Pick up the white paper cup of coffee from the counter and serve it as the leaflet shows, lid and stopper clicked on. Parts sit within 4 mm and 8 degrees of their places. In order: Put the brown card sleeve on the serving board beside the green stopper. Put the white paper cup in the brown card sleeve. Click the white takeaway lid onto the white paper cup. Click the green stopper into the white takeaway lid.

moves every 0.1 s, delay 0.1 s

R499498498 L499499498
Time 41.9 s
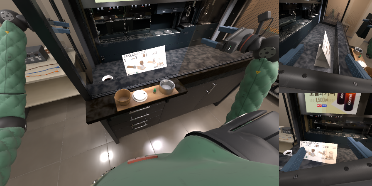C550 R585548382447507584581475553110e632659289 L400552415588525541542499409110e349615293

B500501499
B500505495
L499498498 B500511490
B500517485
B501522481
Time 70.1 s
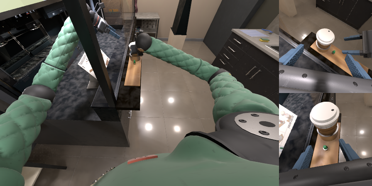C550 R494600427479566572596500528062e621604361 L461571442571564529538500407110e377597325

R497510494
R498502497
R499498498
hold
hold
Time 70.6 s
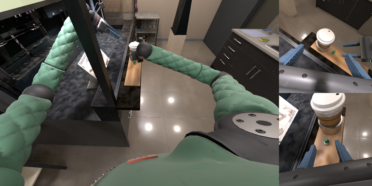C550 R493606424476565572595500532050e624606359 L461571442571564529538500407110e377597324

hold
hold
R496507506500500500488
R494515513500500501480
R492519517
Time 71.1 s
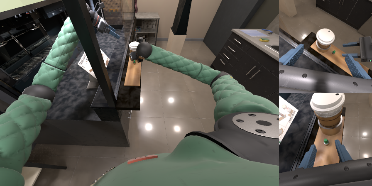C550 R492607426476565572595500532050e623607359 L461571442571564529538500407110e377597324

R493517516500500500500
R494514512
R496511509
R497505504
hold
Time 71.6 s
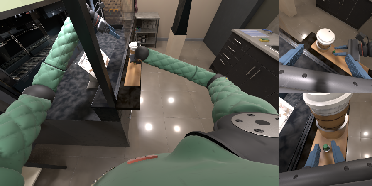C550 R490616434476565572595500532030e620611358 L461571442571564529538500407110e378597324

hold
R500498498500500500477
hold
hold
hold
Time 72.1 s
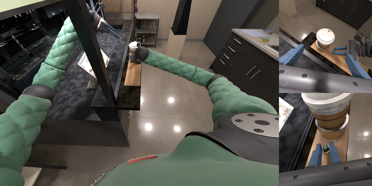C550 R489617434476565572595500532020e620611359 L461571442571564529538500407110e377597324

R499497499
R499490498
R499482498
R499474497
R499467497
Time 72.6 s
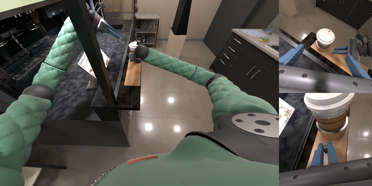C550 R489614434476565572595500532011e619610359 L461571442571564529538500407110e377597324

R500458496e493484512
R500450496
R504449501500502500500
R509454508500504500500
R517470520500507500500
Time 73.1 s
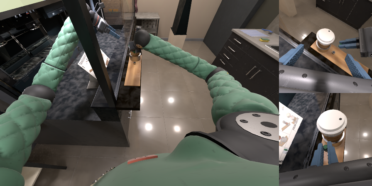C550 R490592434476565572595500531011e617601365 L461571442571564529538500407110e377597324

R523484528500510500500
R521493525501509500500
R514495516501506499500
R506496506
R501497500500501500500
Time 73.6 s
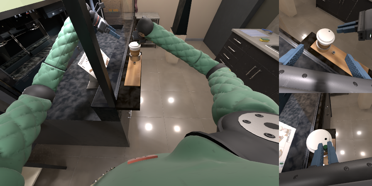C550 R500584445486565575598500518011e617597366 L461571442571564529538500407110e377597324

hold
hold
hold
R498499505
R495500512
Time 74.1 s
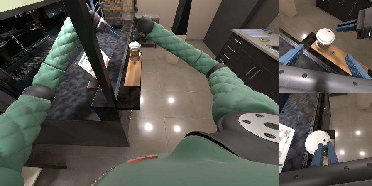C550 R500584446487565575599500517011e617597367 L461571442571564529538500407110e377597324

R493501515
R493500514
R495500512
R497499508
R498500503
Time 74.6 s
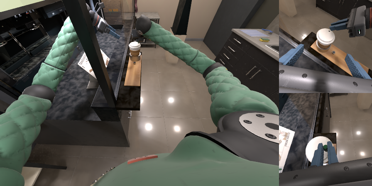C550 R498585453487565575599500517011e613597369 L461571441571564529538500407110e378597324

R499502500
R499505499
R499506498
R499506498
R500505498
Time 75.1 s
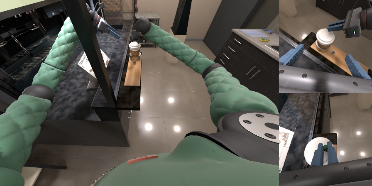C550 R498587455487565575599500517011e613598368 L461571441571564529538500407110e377597324

R500502498
hold
R499496499
R499494499
R499493498
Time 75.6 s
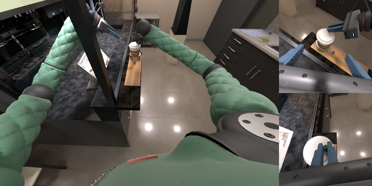C550 R498589455487565575599500517011e613599368 L461571441571564529538500407110e377597324

hold
hold
hold
hold
hold
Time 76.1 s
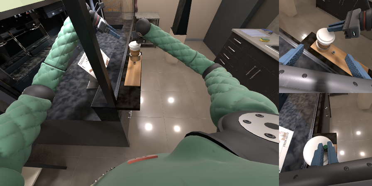C550 R498588455487565575599500517011e613598368 L461571441571564529538500407110e377597324

R499500498
R499502498500500500524
hold
hold
hold
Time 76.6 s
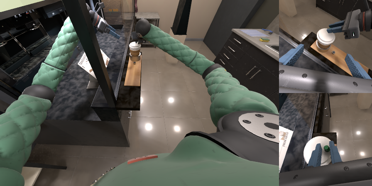C550 R498589455487565575599500517032e613599368 L461571441571564529538500407110e377597324

R500498497
R501492492e500498501
R502483485e501494502
R504473476
R505467470
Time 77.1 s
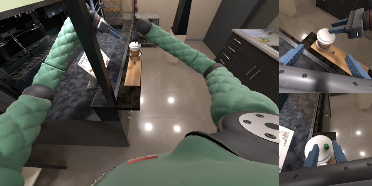C550 R498586452487565575599500517035e614597368 L461571441571564529538500407110e377597324

R504466468
R504468470
R503475477500500500500
R502484486
R501491493
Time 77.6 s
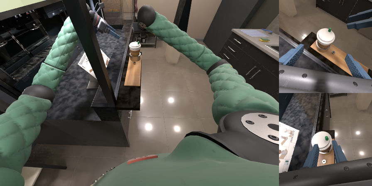C550 R501571438487565575599500517035e617591369 L461571442571564529538500407110e377597324

hold
hold
hold
hold
hold
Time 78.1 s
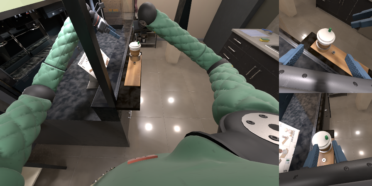C550 R501569436487565575599500517035e617590369 L461571442571564529538500407110e377597324

hold
R499498498
hold
hold
hold
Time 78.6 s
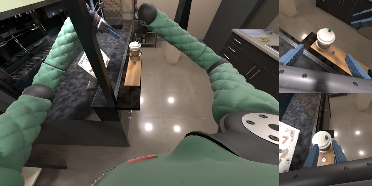C550 R501569436487565575599500517035e617590369 L461571442571564529538500407110e377597324

hold
hold
hold
hold
hold
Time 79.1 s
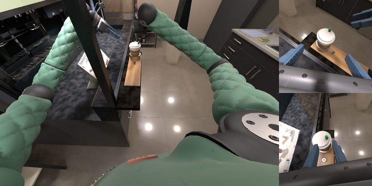C550 R501569436487565575599500517035e617590369 L461571442571564529538500407110e377597324

hold
hold
hold
hold
hold
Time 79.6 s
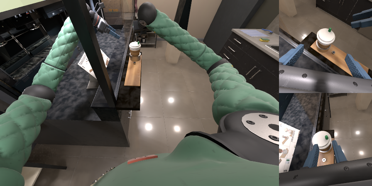C550 R501569436487565575599500517035e617590369 L461571442571564529538500407110e377597324

done
